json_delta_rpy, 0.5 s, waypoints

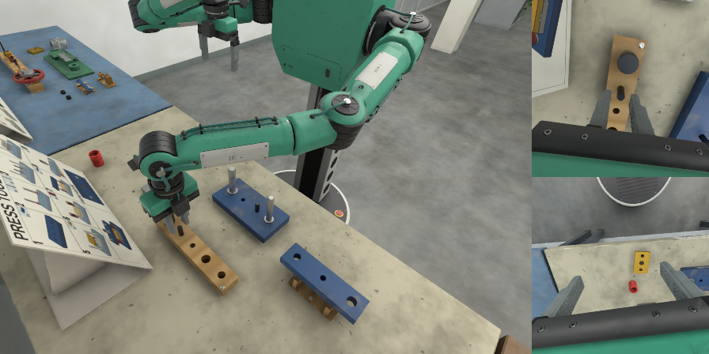R 390 -169 268, 0 0 -100, 0 100 0, 110. L 780 63 68, -1 0 -100, -100 10 1, 26. Camera 997 453 631, -59 -41 -70, -61 79 6

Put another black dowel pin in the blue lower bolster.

{"right": {"position": {"x": -0.3, "y": 0.5, "z": 0.1}}, "left": {"position": {"x": 0.1, "y": 0.7, "z": -18.3}, "rotation": {"roll": 0.1, "pitch": -0.3, "yaw": 0.0}}}
